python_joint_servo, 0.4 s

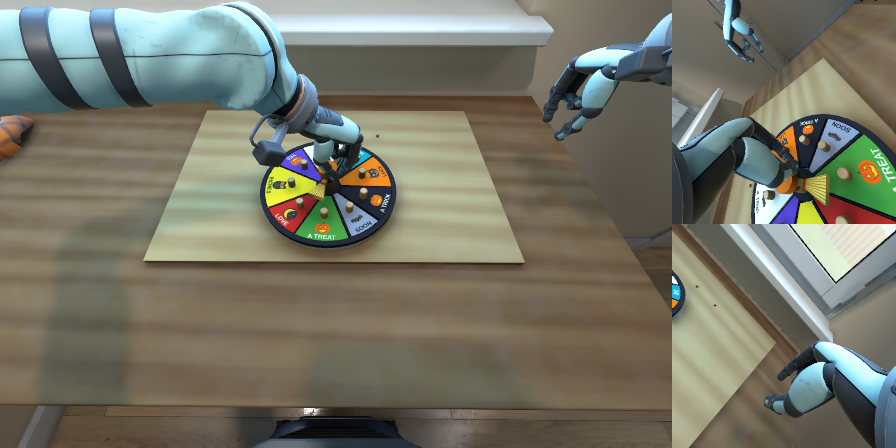R joints 137 95 -104 116 -117 73 -148, 579 -292 922, 0 0 -100, 100 0 0, 14, tips 13 21 105, 13 58 106, 5 37 62. L joints 117 55 -84 103 114 -54 19, 557 -3 850, 0 1 -100, -37 93 1, 0, tips 16 -34 102, 14 -43 103, 5 -38 53. Torso joints 83. Base. Head 0 35. Camera 268 0 1155, 54 0 -84, 0 -100 0
right.servo_j([2.392, 1.664, -1.814, 2.027, -2.047, 1.269, -2.575])
right.gripper.move(0.014)
right.move_thumb(0.013, 0.021, 0.105)
right.move_index(0.013, 0.058, 0.106)
right.move_middle(0.005, 0.037, 0.062)
left.servo_j([2.045, 0.964, -1.469, 1.791, 1.985, -0.951, 0.334])
left.gripper.move(0.000)
left.move_thumb(0.016, -0.034, 0.102)
left.move_index(0.014, -0.043, 0.103)
left.move_middle(0.005, -0.038, 0.053)
torso.move(0.083)
base.move(0.000, 0.000, 0.000)
head.move(0.001, 0.619)

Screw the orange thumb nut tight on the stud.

right.move_middle(0.005, 0.037, 0.061)
left.servo_j([2.119, 0.969, -1.550, 1.848, 1.829, -0.916, 0.634])
left.move_thumb(0.014, -0.039, 0.101)
left.move_index(0.015, -0.038, 0.102)
